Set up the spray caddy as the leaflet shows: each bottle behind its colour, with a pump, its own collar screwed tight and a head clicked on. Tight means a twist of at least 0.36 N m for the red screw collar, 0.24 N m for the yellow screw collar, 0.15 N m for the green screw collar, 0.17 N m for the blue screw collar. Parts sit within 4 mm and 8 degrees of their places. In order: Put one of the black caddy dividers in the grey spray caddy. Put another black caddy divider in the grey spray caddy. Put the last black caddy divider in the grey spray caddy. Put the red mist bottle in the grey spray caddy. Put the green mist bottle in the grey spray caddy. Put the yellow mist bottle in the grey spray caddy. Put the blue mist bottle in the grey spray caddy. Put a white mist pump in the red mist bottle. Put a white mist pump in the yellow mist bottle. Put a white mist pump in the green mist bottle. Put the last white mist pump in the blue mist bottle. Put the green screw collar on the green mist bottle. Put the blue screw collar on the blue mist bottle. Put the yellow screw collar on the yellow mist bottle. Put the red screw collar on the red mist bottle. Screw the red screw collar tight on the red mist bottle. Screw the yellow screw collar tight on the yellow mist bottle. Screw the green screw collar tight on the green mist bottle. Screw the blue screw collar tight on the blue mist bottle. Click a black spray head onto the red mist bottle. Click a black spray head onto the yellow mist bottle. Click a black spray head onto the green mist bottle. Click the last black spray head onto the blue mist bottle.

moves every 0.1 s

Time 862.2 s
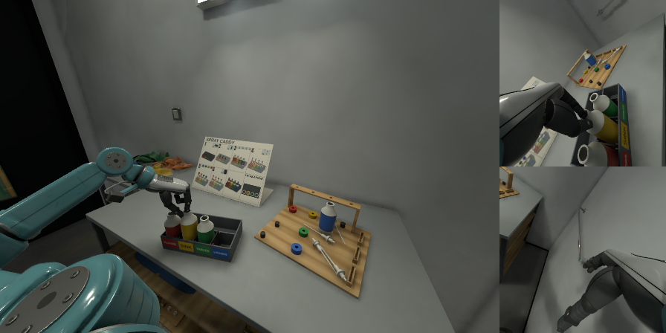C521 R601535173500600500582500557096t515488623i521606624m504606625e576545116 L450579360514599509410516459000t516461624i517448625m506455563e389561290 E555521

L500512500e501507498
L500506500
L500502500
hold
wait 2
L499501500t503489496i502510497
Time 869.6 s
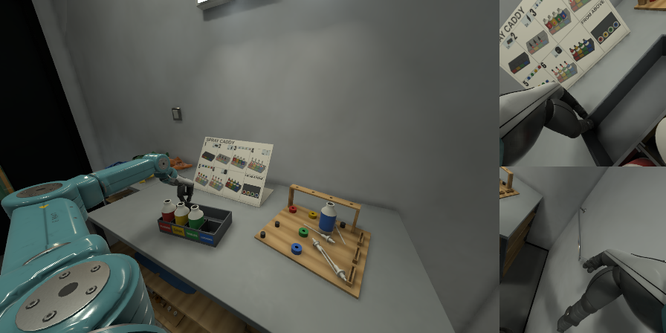C521 R601535173500600500582500557096t515488623i521606624m504606625e576545116 L432600409497600492455491411000t517462624i517449624m507455563e403549323 E555521

L495499517500505501500
L496500514500504501500
L498500508
L499499503500501500500
hold
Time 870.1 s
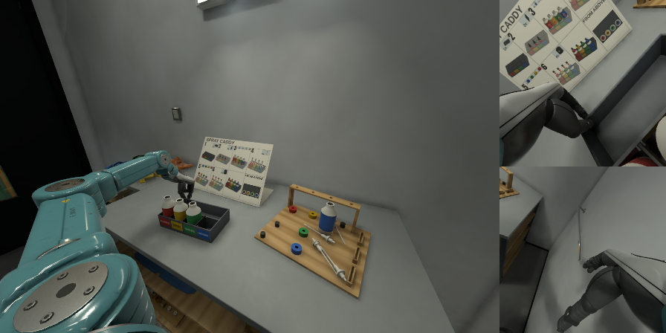C521 R601535173500600500582500557096t515488623i521606624m504606625e576545116 L431600414495600492450491414000t517462624i517449624m507455563e408549328 E555521

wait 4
L501499500t500476489
hold
hold
hold
L500499499t500487495i502511495
Lt501500500i500501500
Lt500501500i500499500
Lt500502500i500499500
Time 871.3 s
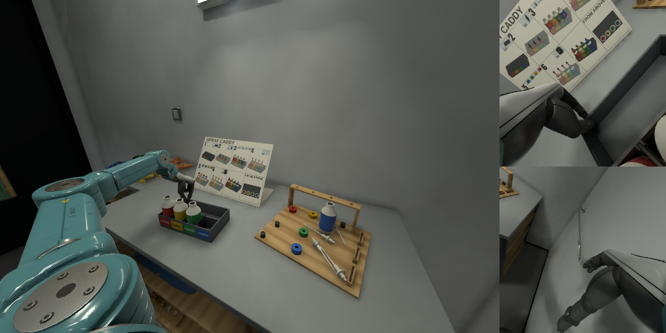C521 R601535173500600500582500557096t515488623i521606624m504606625e576545116 L431600414495600492450491414000t517463624i517447625m507455563e408549328 E555521

Lt500502499i500499499
L500500500t500503500i500498500
Lt499507500i498491499m500500502
Li498490500m500501507
Lt498504500i498492500m500500505
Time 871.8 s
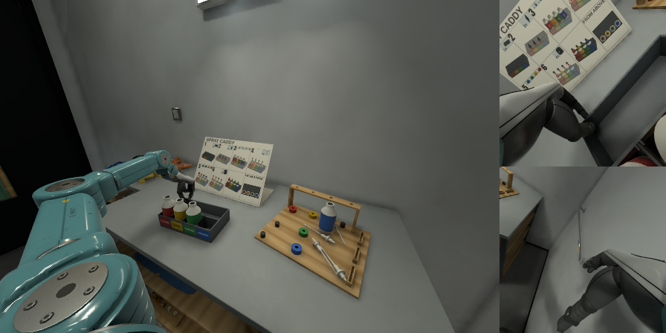C521 R601535173500600500582500557096t515488623i521606624m504606625e576545116 L431600414495600492450491414004t517468624i516442624m507455564e408549328 E555521

Lm500500503
L500492500i500499501m500501504
L500479500
L500470500t500500501m500501504
L500469500
